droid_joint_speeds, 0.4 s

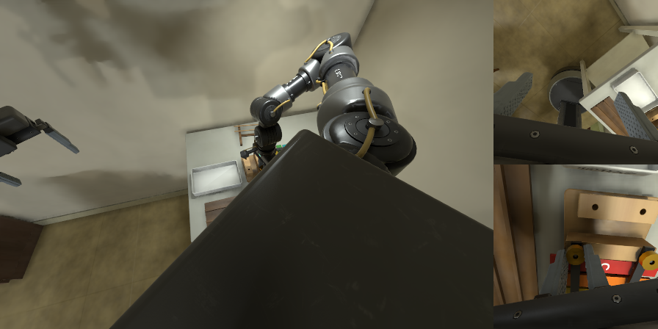R joints 82 66 -119 134 -65 -26 -100, 294 -386 80, 0 0 -100, 96 -29 0, 22. L joints 116 6 -109 72 -84 30 153, 590 102 374, 0 0 -100, 0 -100 0, 110. Torso joints 794. Base. Head -49 57. Camera 96 -53 696, 36 -41 -84, -75 -66 0

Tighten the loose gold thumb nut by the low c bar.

[0.06, 0.00, -0.07, 0.01, 0.02, 0.00, 1.86, 0.86, 0.01, -0.01, 0.00, -0.01, -0.01, 0.01, -0.01, 0.00, -0.005, 0.000, 0.000, 0.000, 0.00, 0.00]
